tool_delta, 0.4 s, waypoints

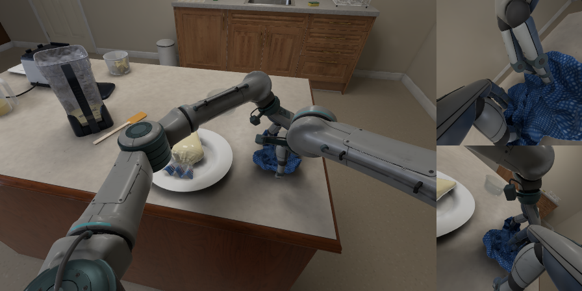R 165 451 423, -5 100 -1, 19 2 98, 66, tips 15 6 122, 21 88 123, 4 86 123, -12 88 119, -28 90 104. L 211 494 552, 3 99 11, -98 1 20, 40, tips 15 -20 122, 21 -75 123, 4 -75 123, -13 -75 119, -27 -77 107. Camera 1419, 0 68 74, 100 0 0

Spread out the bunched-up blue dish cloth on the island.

R499522501497505504479t500512500i500489500m500490500r500488500l500488503 L501500508500501500501t506501501i500500500m500500500r500501500l500501500
